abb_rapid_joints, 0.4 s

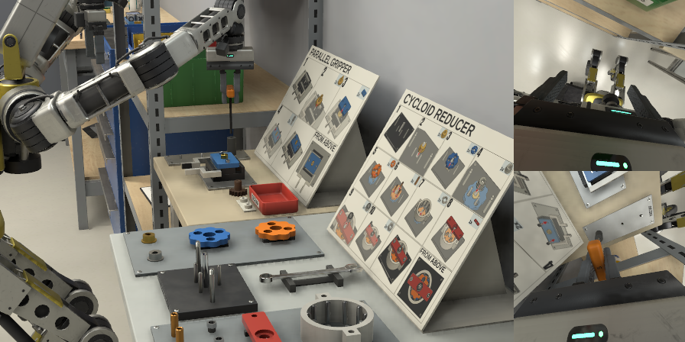R joints 121 29 -100 65 -66 106 -33, 512 -193 148, 0 1 -100, -95 33 0, 17. L joints 127 33 -68 107 138 -115 92, 255 114 224, 0 0 -100, 0 -100 0, 110. Torso joints 239. Base. Camera -194 -2085 584, 36 89 -29, 92 -38 -1
T_ROB_R: MoveAbsJ [121.4,28.6,-100.2,65.4,-66.4,105.7,-33.3], vmax, fine, tool0;
T_ROB_R: g_MoveTo 17.3;
T_ROB_L: MoveAbsJ [127.5,32.9,-67.9,107.4,137.6,-115.2,92.3], vmax, fine, tool0;
T_ROB_L: g_MoveTo 110.0;
Set_torso [238.7];
Set_base [0.0,0.0,0.0];

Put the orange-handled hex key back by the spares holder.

T_ROB_R: MoveAbsJ [121.2,28.4,-101.0,66.0,-66.0,104.7,-40.9], vmax, fine, tool0;
T_ROB_R: g_MoveTo 0.4;
T_ROB_L: MoveAbsJ [127.5,33.0,-67.9,107.5,137.6,-115.1,92.3], vmax, fine, tool0;
Set_base [-0.2,0.0,0.0];
